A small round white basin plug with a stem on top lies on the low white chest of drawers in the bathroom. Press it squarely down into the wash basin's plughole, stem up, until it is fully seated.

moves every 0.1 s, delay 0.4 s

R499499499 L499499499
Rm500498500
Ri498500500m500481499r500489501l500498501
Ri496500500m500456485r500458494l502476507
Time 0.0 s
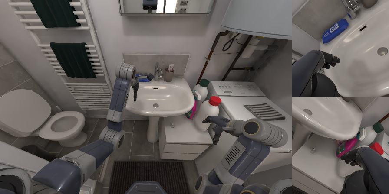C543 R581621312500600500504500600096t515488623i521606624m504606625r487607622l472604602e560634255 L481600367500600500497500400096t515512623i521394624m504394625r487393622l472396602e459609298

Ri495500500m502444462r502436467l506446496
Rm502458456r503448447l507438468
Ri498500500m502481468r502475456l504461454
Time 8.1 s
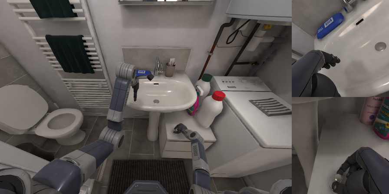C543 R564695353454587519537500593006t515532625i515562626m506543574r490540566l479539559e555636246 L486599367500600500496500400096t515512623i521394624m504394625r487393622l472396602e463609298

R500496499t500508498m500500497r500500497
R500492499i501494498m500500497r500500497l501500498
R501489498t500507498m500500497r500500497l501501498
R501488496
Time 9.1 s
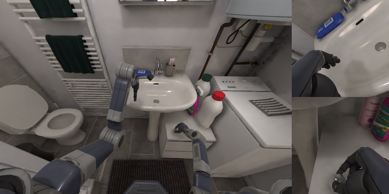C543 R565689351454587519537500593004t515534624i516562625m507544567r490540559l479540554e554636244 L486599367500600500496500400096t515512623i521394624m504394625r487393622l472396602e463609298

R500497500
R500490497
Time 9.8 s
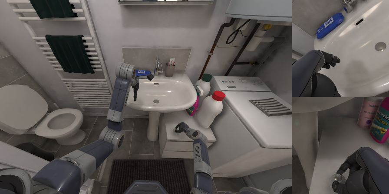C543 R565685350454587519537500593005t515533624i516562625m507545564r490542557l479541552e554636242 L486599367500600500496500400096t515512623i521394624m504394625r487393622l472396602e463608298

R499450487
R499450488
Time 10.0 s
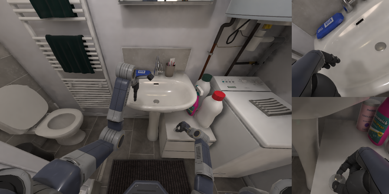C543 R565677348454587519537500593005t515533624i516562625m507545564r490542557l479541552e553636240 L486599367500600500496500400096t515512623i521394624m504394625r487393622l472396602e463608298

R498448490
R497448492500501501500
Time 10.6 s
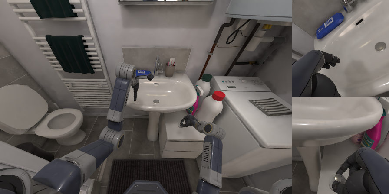C543 R564644341454587519538499593005t515533624i516562625m507545564r490542557l479541552e554636243 L486599367500600500496500400096t515512623i521394624m504394625r487393622l472396602e463608298

R487456521500501500500
R485463530
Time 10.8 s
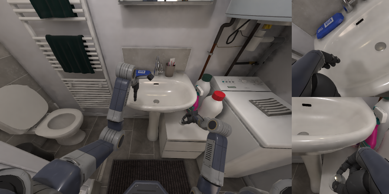C543 R564632340454586520539499592005t515533624i516562625m507545564r490542557l479541552e556635249 L486599367500600500496500400096t515512623i521394624m504394625r487393622l472396602e463608298

R482475537500501500500
R481487543
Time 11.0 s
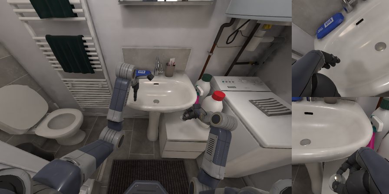C543 R562621342454587520540500592005t515533624i516562625m507545564r490542557l479541552e558633260 L486599367500600500496500400096t515512623i521394624m504394625r487393622l472396602e463609298

R480499545501501500500
R481509544501502500500
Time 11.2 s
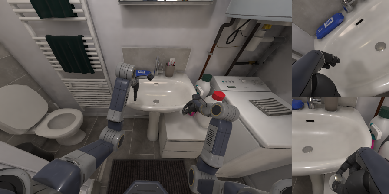C543 R559612347454587520541500591005t515533624i516562625m507545564r490542557l479541552e559629270 L486599367500600500496500400096t515512623i521394624m504394625r487393622l472396602e463609298

R481518542
R483525541501502500500
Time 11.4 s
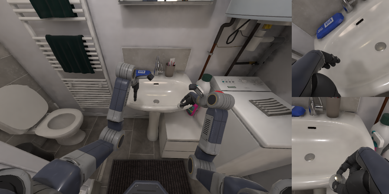C543 R555608356454587520541501591005t515533624i516562625m507545564r490542557l479541552e559624277 L486599367500600500496500400096t515512623i521394624m504394625r487393622l472396602e463609298

R484530538t502507498r500501500
R484533535
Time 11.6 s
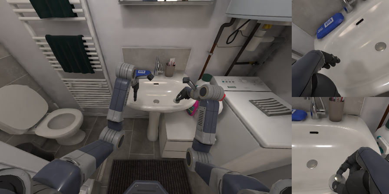C543 R551608367454587520542501591005t515533624i516562625m507545564r490542557l479541552e558622281 L486599367500600500496500400096t515512623i521394624m504394625r487393622l472396602e463609298

R486533532501501500500
R487531528
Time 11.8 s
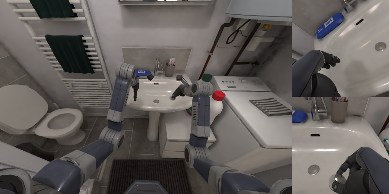C543 R547613376455587521543501590005t515533624i516562625m507545564r490542557l479541552e556620283 L486599367500600500496500400096t515512623i521394624m504394625r487393622l472396602e463609298

R491524521
R494515513
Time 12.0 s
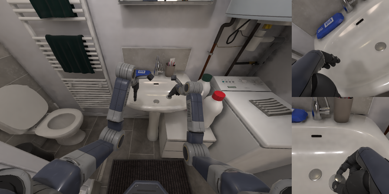C543 R544620385455587521543501590005t516534624i516562625m507545564r490542557l479541552e555619285 L486599367500600500496500400096t515512623i521394624m504394625r487393622l472396602e463609298

R497507505
hold
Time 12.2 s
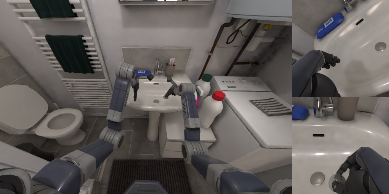C543 R541627392455587521544501590005t516534624i516562625m507545564r490542558l479541552e554617287 L486599366500600500496500400096t515512623i521394624m504394625r487393622l472396602e463609298

hold
R500500499
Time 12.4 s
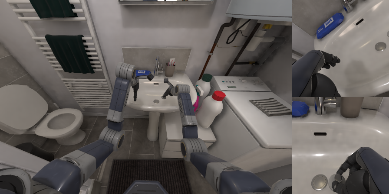C543 R539631396455587521544501590005t516534624i516562625m507545564r490542558l479541552e553616288 L486599366500600500496500400096t515512623i521394624m504394625r487393622l472396602e463609298

R499501500
R496505502
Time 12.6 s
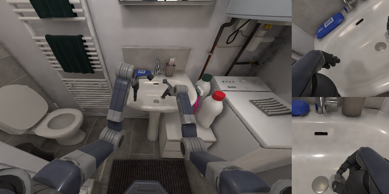C543 R538633397455586522544501590005t516534624i516562625m507545564r490542558l479541552e553616288 L486599366500600500496500400096t515512623i521394624m504394625r487393622l472396602e463609298

R491511505
R485518508501501499500
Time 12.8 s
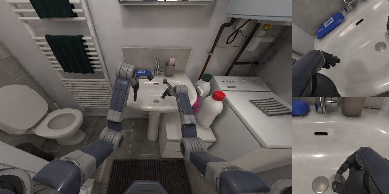C543 R538633397455586522544500590005t516534624i516562625m507545564r490542558l479541552e553616288 L486599366500600500496500400096t515512623i521394624m504394625r487393622l472396602e463609298

R481522511
R481523511
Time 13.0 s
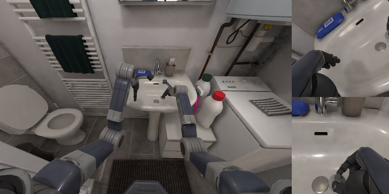C543 R538633398455586522544500590005t516534624i516562625m507545564r490542558l479541552e553616288 L486599366500600500496500400096t515512623i521394624m504394625r487393622l472396602e463609298

R484522509
R489518505t500506498
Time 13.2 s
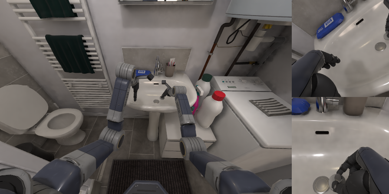C543 R536637399455587522544500590005t516534624i516562625m507545564r490542558l479541552e551616289 L486599366500600500496500400096t515512623i521394624m504394625r487393622l472396602e463609298

R494513502
R497512500
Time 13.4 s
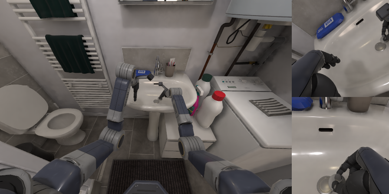C543 R531642402456587523545500589005t516534624i516562625m507545564r490542558l479541552e550614290 L486599366500600500496500400096t515512623i521394624m504394625r487393622l472396602e463609298

R499510500
R500505499
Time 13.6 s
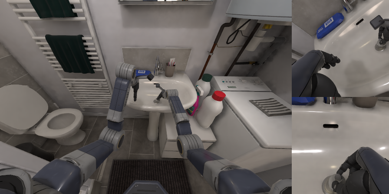C543 R528647404456587523545500589005t516534624i516562625m507545564r490542558l479541552e549613291 L486599366500600500496500400096t515512623i521394624m504394625r487393622l472396602e463609298

hold
hold
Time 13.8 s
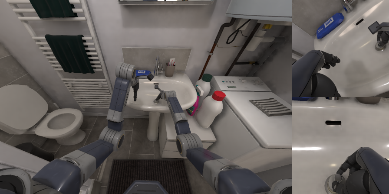C543 R527650405456587523545499589005t516533624i516562625m507545564r490542558l479541552e548613291 L486599366500600500496500400096t515512623i521394624m504394625r487393622l472396602e463608298

hold
R499500498t501511497i501490497m500500501
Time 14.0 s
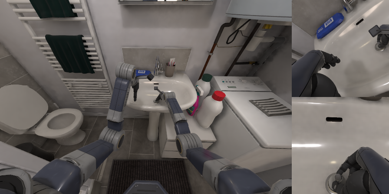C543 R527652405456587523545499589005t516533624i516562625m507545564r490542558l479541552e548613291 L486599366500600500496500400096t515512623i521394624m504394625r487393622l472396602e463609298

Rt501515496i502486496m499500500r500500499
R499503498i502485495m500500499r500501499l500501499
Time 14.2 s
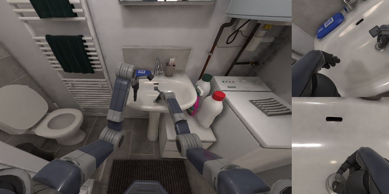C543 R527652405456587523545499589004t516534624i516562625m507545564r490542558l479541552e548613291 L486599366500600500496500400096t515512623i521394624m504394625r487393622l472396602e463609298

R499505498
R500507497r500501499
R500508497
R500508497
hold
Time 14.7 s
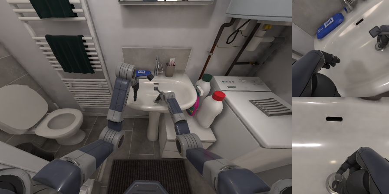C543 R527652405456586524545499589004t516534624i516562625m506545564r490543557l478542552e548613291 L486599366500600500496500400096t515512623i521394624m504394625r487393622l472396602e463608298

hold
R499503498
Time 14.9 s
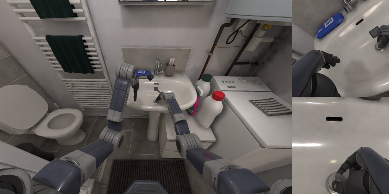C543 R527652405456586524545498589004t516534624i516562625m507545563r490543556l478542551e548613291 L486599367500600500496500400096t515512623i521394624m504394625r487393622l472396602e463609298

R499500498t500511497i502489497
R498500498t500504499i501496499
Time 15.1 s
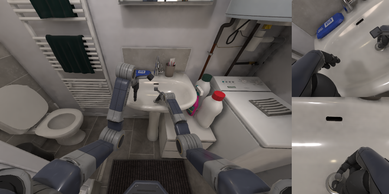C543 R527652405455586524545498589004t517534624i516561625m507545563r490543556l478542551e548613291 L486599367500600500496500400096t515512623i521394624m504394625r487393622l472396602e463609298

Rt501499500i500501500
R499500498t500498500i499502500
Rt500496500i499503500
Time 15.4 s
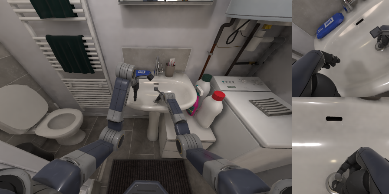C543 R527652405456586524545499589004t516534624i516561625m507545563r490543556l478542551e548613291 L486599367500600500496500400096t515512623i521394624m504394625r487393622l472396602e463609298

Rt500495500i500503500
Rt500491500i500507500m500500502r500498503l501498502
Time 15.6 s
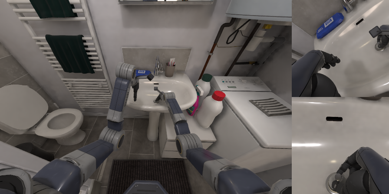C543 R527652405456587523545499589005t516534624i516562625m507545563r490543556l478542551e548613291 L486599367500600500496500400096t515512623i521394624m504394625r487393622l472396602e463609298

Rt499493500i500505500m500499507r500499503l500499503
Rt499495500m500499509r500498507l501498505
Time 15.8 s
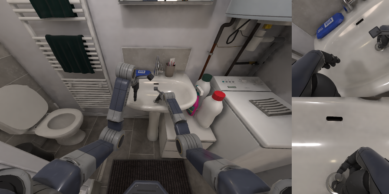C543 R527652405456587523545499589007t517533624i515564625m507545563r490543556l478542551e548613291 L486599366500600500496500400096t515512623i521394624m504394625r487393622l472396602e463608298

Rr500500504l500499503
R500497499t499496500i500503500m500500505r500500504
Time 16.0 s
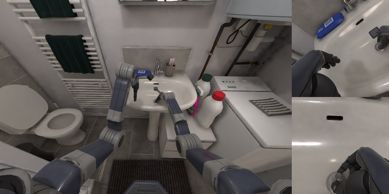C543 R527652405456587523545499589011t516530624i515566625m507545563r490543556l478542551e548613291 L486599366500600500496500400096t515512623i521394624m504394625r487393622l472396602e463608298

R502490498t500495500i500504500r500500502l500500502
R505480497r500500502
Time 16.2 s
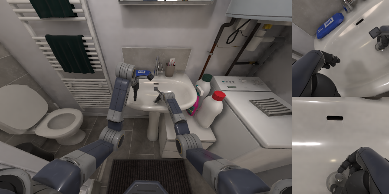C543 R527652405456587523545499589018t516524624i515570625m507544567r490542559l478541554e548613291 L486599366500600500496500400096t515512623i521394624m504394625r487393622l472396602e463608298

R507470494t500492500i500508500
R508462492t500496500i500504500r500499501l500500502e507499502
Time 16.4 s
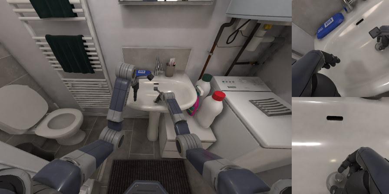C543 R527652405456587523545499589019t516523624i515571625m507544572r490541562l479540556e548613291 L486599366500600500496500400096t515512623i521394624m504394625r487393622l472396602e463609298

R510456489t500492500i500507500r500499501
R511452486t500497500i500503500r500499501
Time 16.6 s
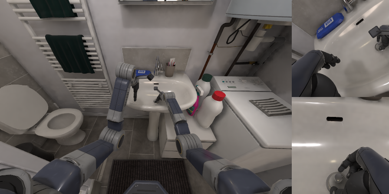C543 R527649404456587523545499589023t515520624i515574625m507543574r490541564l478540557e549614290 L486599366500600500496500400096t515512623i521394624m504394625r487393622l472396602e463608298

R510454486t500494500i500506500l501499501
R509458487t500497500i500503500
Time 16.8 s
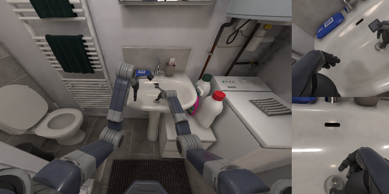C543 R529642403456587523545499589029t515517624i515577625m507544574r490541565l478540558e550614290 L486599366500600500496500400096t515512623i521394624m504394625r487393622l472396602e463609298

R507468490t500496500i500503500
R505479493
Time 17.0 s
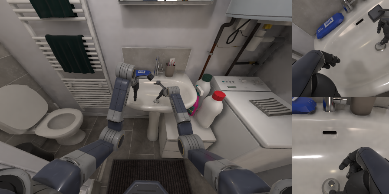C543 R531632400456587523545499589034t515513624i515580625m507544574r490540565l478540559e551614290 L486599366500600500496500400096t515512623i521394624m504394625r487393622l472396602e463608298

R502490496
Ri500501500
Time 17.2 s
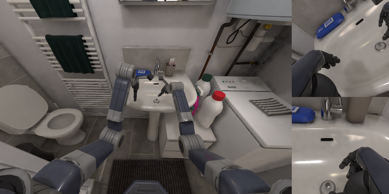C543 R533622398456587523545499589037t515511624i515583625m507544574r490540566l479539560e552613291 L486599366500600500496500400096t515512623i521394624m504394625r487393622l472396602e463608298

R500499499
hold
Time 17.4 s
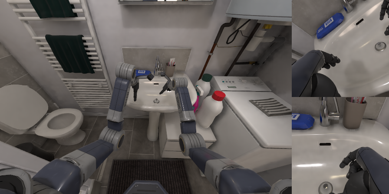C543 R535616396456587523545499589040t515509624i515584625m507544574r490540566l479539560e552612292 L486599366500600500496500400096t515512623i521394624m504394625r487393622l472396602e463608298

hold
hold
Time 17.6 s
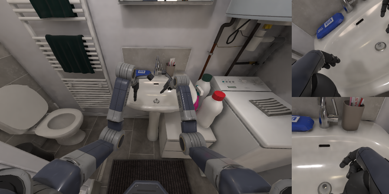C543 R535615395456587523545499589041t515508624i515585625m507544574r490540566l479539560e552612292 L486599366500600500496500400096t515512623i521394624m504394625r487393622l472396602e463608298

hold
hold
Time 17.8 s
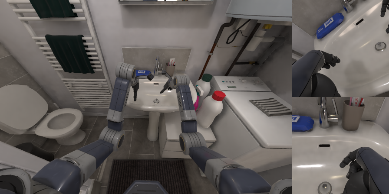C543 R535615395456587523545499589042t515508624i515585625m507544574r490540566l479539560e552612292 L486599366500600500496500400096t515512623i521394624m504394625r487393622l472396602e463608298

hold
hold
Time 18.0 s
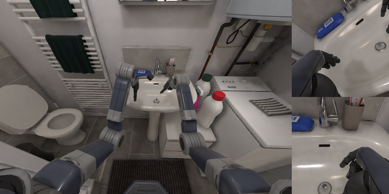C543 R535615395456587523545499589042t515508624i515585625m507544574r490540566l479539560e552612292 L486599366500600500496500400096t515512623i521394624m504394625r487393622l472396602e463608298

hold
hold
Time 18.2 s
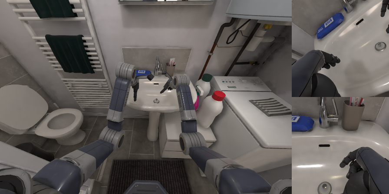C543 R535615395456587523545499589042t515508624i515585625m507544574r490540566l479539560e552612292 L486599366500600500496500400096t515512623i521394624m504394625r487393622l472396602e463608298

hold
hold
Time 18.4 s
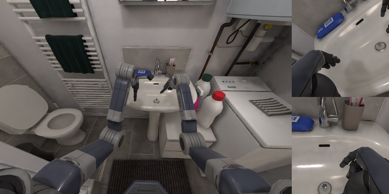C543 R535615395456587523545499589042t515508624i515585625m507544574r490540566l479539560e552612292 L486599366500600500496500400096t515512623i521394624m504394625r487393622l472396602e463608298

done
